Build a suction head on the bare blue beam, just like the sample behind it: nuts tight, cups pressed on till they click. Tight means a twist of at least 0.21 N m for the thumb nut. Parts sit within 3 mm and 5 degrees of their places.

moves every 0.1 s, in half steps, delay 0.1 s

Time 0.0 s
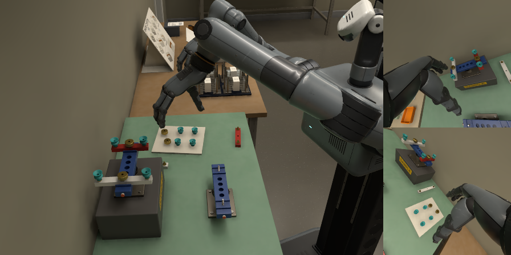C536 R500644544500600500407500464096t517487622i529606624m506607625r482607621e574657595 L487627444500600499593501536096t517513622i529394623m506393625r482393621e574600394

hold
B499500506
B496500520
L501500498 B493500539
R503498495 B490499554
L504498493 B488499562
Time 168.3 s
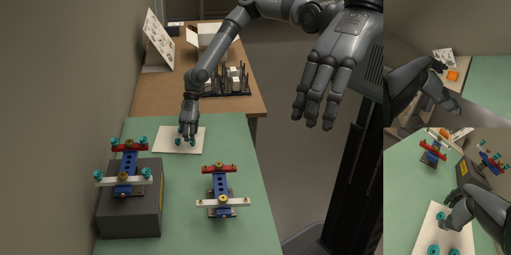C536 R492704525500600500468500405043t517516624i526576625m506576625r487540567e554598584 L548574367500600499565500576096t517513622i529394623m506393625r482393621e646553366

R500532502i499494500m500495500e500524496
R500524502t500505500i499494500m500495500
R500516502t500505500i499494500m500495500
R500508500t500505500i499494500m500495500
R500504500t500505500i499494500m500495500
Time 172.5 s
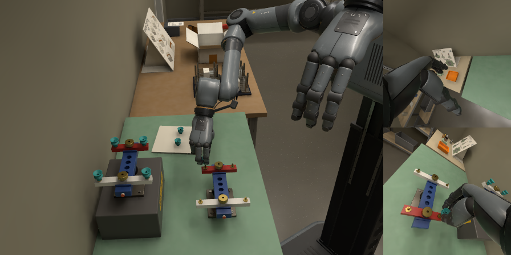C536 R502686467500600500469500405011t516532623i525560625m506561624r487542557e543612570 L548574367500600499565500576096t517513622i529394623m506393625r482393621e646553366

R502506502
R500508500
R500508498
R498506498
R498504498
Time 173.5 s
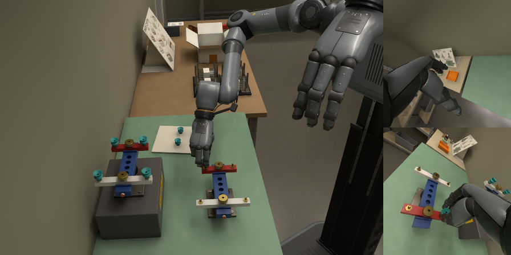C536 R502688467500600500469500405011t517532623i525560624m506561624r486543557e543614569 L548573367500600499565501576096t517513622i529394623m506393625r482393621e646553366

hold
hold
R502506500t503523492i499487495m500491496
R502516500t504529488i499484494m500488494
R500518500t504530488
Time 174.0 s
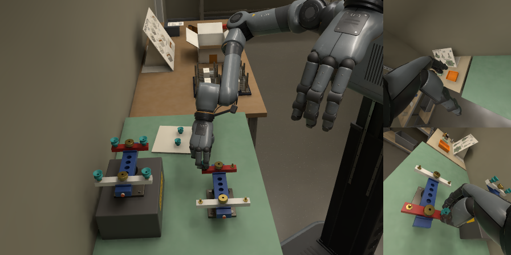C536 R502690467500600500469500405014t517530624i525561625m506561624r486543557e543615569 L548574367500600499565500576096t517513622i529394623m506393625r482393621e646553366

R500522502t505531487i499483493
R500526502
R500528502
Rt504531487i499484494m500488494
R500524502 L494502497
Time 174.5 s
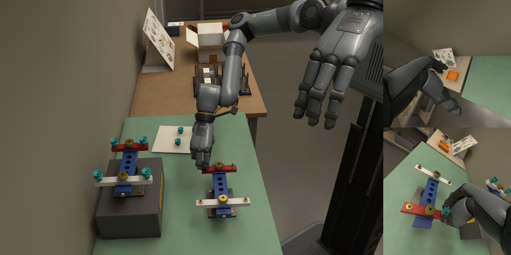C536 R502691467499600499469499405014t517530623i525560624m506560623r486543557e543616568 L549573367500600499566501576096t517513622i529394623m506393625r482393621e646553366

R500514502
R500504502
R500498502
R500492502
R500490502
Rt503528489i499485494m500488495
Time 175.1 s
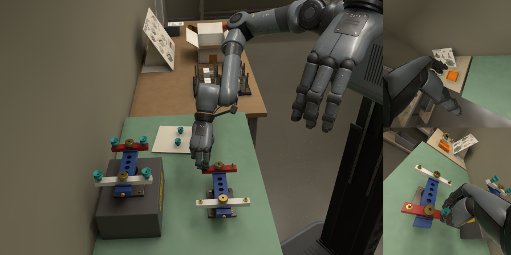C536 R502691467501600500469500405014t517530623i525560625m506561624r486543557e543615569 L548574366501600499565500576096t517513622i529394623m506393625r482393621e646553366

Rt504531488i499484494m500487494
hold
Rt503524492i499487496m500490496
Rt501508498i500495499m500496499
Rt500499500i500500499m500501500
Rt500499500i500501500
Rt500498499i500501499m500502499
Ri500502500m500502500
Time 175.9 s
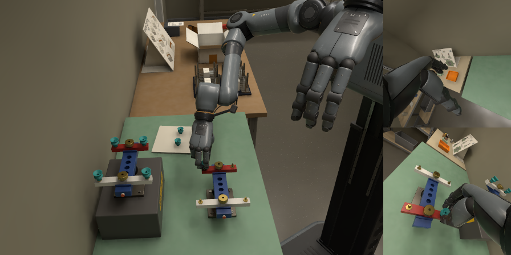C536 R502690467500600500469500405019t517527624i525563625m506563624r486543557e543615569 L548574367501600499565500576096t517513622i529394623m506393625r482393621e646553366

Rt500496500i501506500m500506500r500499501
Rt500491500i501513499m500511500r500499505
Rt500490500m500511500
Rt500493500i501508500r500499505
Rr500499505
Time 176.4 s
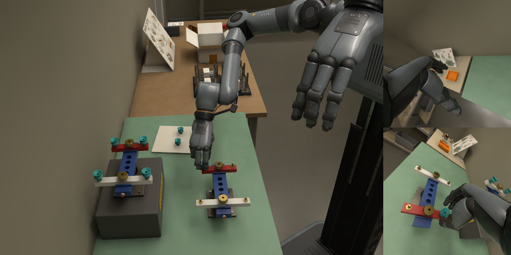C536 R502689467500600500469500405037t517520623i526574624m506573624r487542560e543615569 L548574367501600499565500576096t517513622i529394623m506393625r482393621e646553366

hold
Ri500499500r500499503
Rr500499502
R500498500
R500490500
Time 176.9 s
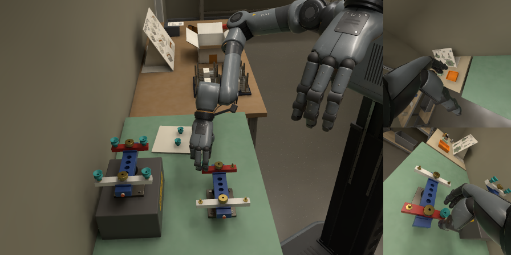C536 R502690467500600500469500405043t516516623i526576625m506576624r487540566e543615569 L548574367500600499565500576096t517513622i529394623m506393625r482393621e646553366

R498480502
R494470515500498500500
R488464534500496500500e500448520
R477470559500496500500
R467480579500494500500
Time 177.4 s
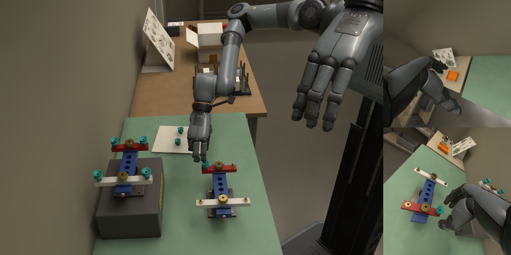C536 R500683472500600500471500404043t516516623i526576625m506576624r487540567e543608572 L548574366500600499565500576096t517513622i529394623m506393625r482393621e646553366

R461496589500494500500
R457508594500496500500
R459520594500496500500
R459526596502494500500
R459532594502494500500 L500500500
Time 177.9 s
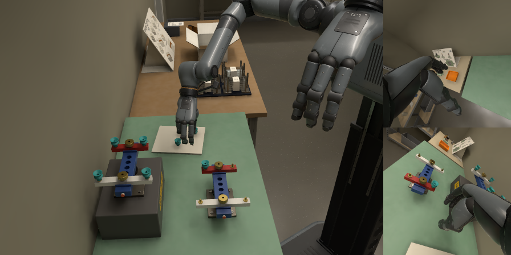C536 R489684497499600500475499403043t516516623i526576625m506576624r487540567e547595578 L548574367500600499565500576096t517513622i529394623m506393625r482393621e646553366

R461536591500494500500
R462544587500494498500
R464548583
R470550570500498500500
R478550553
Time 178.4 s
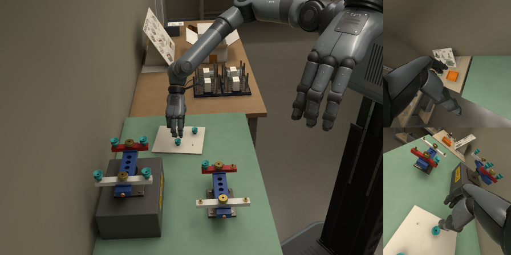C536 R479695522500600500479500402043t516516623i526576625m506576624r487540567e549600580 L548574367500600499565500576096t517513622i529394623m506393625r482393621e646553366

R486542534
R492530517e495518491
R497518506
hold
R500502500
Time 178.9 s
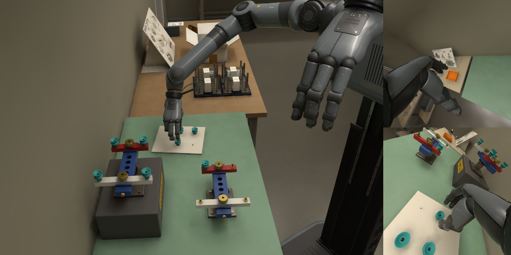C536 R477704528500600500480500402043t516516623i526576625m506576624r487540567e549608577 L548574367500600499565500576096t517513622i529394623m506393625r482393621e646553366

hold
hold
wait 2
R500516500t500505500i500495500m500496500
R502532500
R502534500t500505500i500495500m500496500
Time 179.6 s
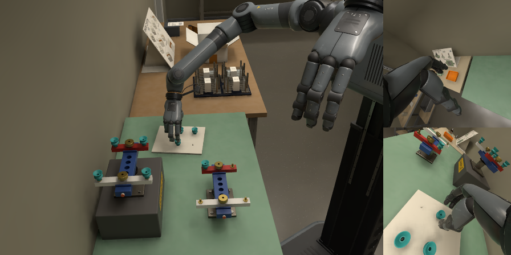C536 R477706528500600500480500402039t516518624i526574625m506575624r487540567e548609577 L548574367500600499565500576096t517513622i529394623m506393625r482393621e646553366

R500526502t500504500i500495500m500496500
R500518500t500504500i500495500m500496500
R500510500t500504500i500495500m500496500
Rt500504500i500495500m500496500
R502502500t500504500i500495500m500496500
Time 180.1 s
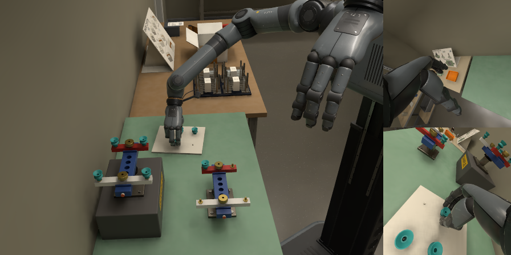C536 R477712528500600500480500402026t517525624i525566625m506568624r487540567e548614575 L548574367501600499565500576096t517513622i529394623m506393625r482393621e646553366

Rt500504500i500495500m500496500
Rt500504500i500495500m500496500
Rt500502500i500499500m500496500
Rt500499500m500496500
Rt501504499i500497499m500499500
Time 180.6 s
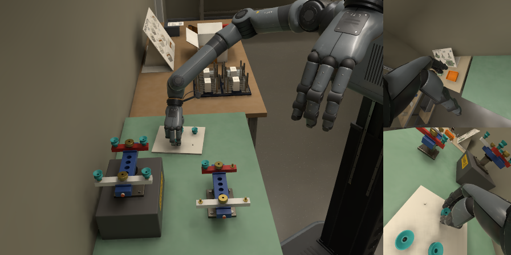C536 R477712528500600500480500402018t516528624i525562625m506563625r487540567e548614575 L548574367500600499565500576096t517513622i529394623m506393625r482393621e646553366

Rt501512497i499493498m500497498r500500498
R500498502t502516496i499491498m500495498r500500497
R500490500500498500500t501514496
R502480498500496500500m500494498r500500497
R509464489500484500500i499491497r500500497
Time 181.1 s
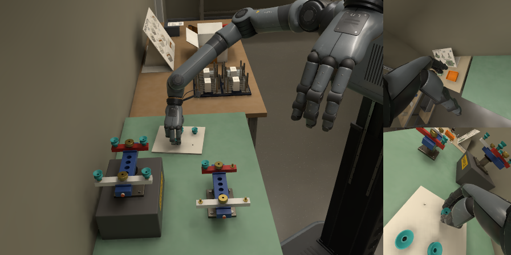C536 R477710528500600500481500402014t516531623i525561625m506562624r487540564e548614575 L548574367501600499565500576096t517513622i529394623m506393625r482393621e646553366

R516452480500470500500t502512497
R526442467500464502500t502513496m500494497r500500497
R539442453500462500500t502515496i499491497m500493497e495464505
R546446446500462500500t503517495i499490497m500493497r500501497
R549454442500464500500i499490496
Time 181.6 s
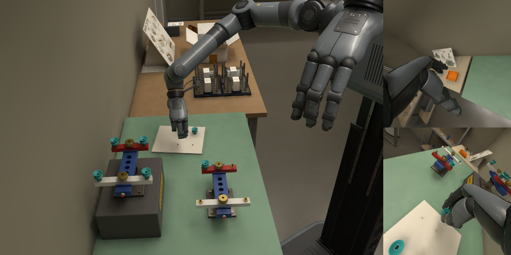C536 R484697519499600500510500400012t516532623i525560625m506561624r487540560e548607577 L548574367501600499565500576096t517513622i529394623m506393625r482393621e646553366

R551460437500464498500t503518494i499488496m500492497r500501498
R552464435500462498500r500501499
R552468435500462498500
R554472433500462500500
R556474433500464500500i499489496r500501499e484504482
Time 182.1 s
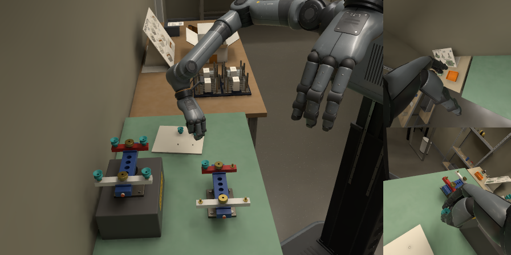C536 R498687502500600500543500410011t516532623i525559625m506560624r487542557e546604576 L548574367501600499565500576096t517513622i529394623m506393625r482393621e646553366

R556476433500464498500e479508474
R554478431500462498500
R554482431500462500500
R556488433500464500500
R556490433498468500500
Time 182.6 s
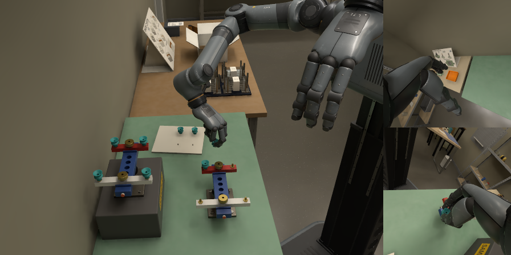C536 R513681483500600501572501431010t516532623i525559625m506560624r486543556e540607568 L548574367501600499565500576096t517513622i529394623m506393625r482393621e646553366

R551498437498480500500
R544506446
R532512464
R519518477
R507518491
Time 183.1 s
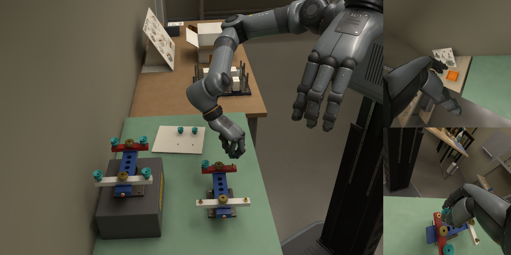C536 R524683469500600500580500440010t516532623i525559625m506560624r486543556e536614560 L548574367500600499565500576096t517513622i529394623m506393625r482393621e646553366

R502516498
R500510500
R500506500
hold
hold
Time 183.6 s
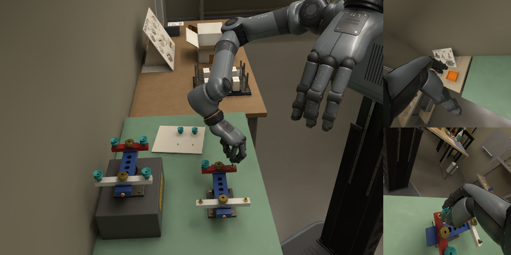C536 R525686468500600500580500440010t516532623i525559625m506560624r486543556e537616559 L548574367501600499565500576096t517513622i529394623m506393625r482393621e646553366

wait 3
R502502502
R502506504
R500508504
R500508502
R500506498
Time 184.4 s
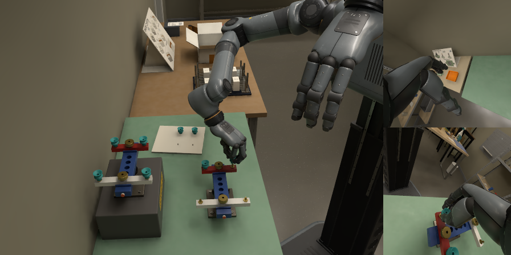C536 R525687469500600500580500440010t516532623i525559625m506560624r486543556e537617559 L548574367500600499565500576096t517513622i529394623m506393625r482393621e646553366

R500506496
R501504496
R502504498
R502506500e496496497
R500508500t502517495
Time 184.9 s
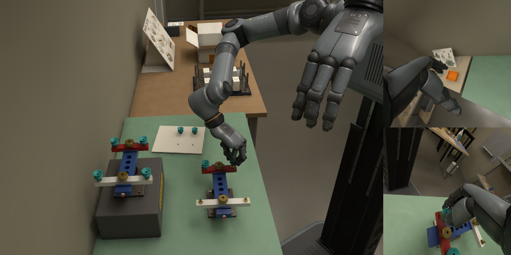C536 R525689468499600500580500440010t516533623i525559625m506560624r486543556e537618558 L548574367500600499565500576096t517513622i529394623m506393625r482393621e646553366

hold
R500506500
hold
hold
R500508502t503523492i499488495m500491496
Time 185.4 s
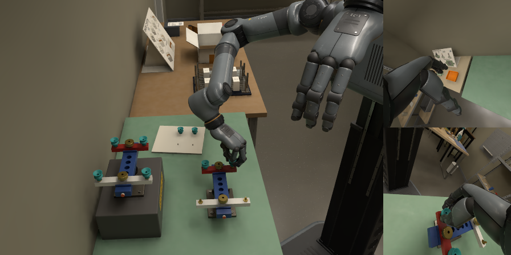C536 R525690468500600500580500440013t516530624i525559625m506561624r486543556e536617558 L548574367501600499565500576096t517513622i529394623m506393625r482393621e646553366

R500516502t504530488i499484494m500488494
R500518500t505531487i499483493
R500520500t504528489i499485494m500489495
R500522500t505531487i499483493m500487494
R500524500
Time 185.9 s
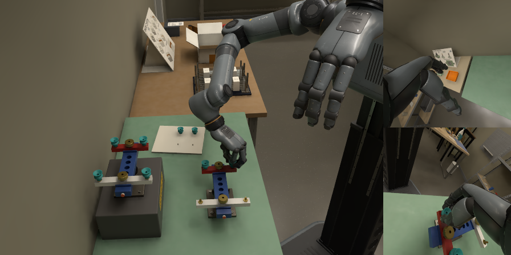C536 R525691468499600499580501440014t516530623i525559625m506561624r486543556e537618558 L549573367500600499565501576096t517513622i529394623m506393625r482393621e646553366

Ri499484494
hold
R498512502502500498500
R498502502
R498496500
R500490500
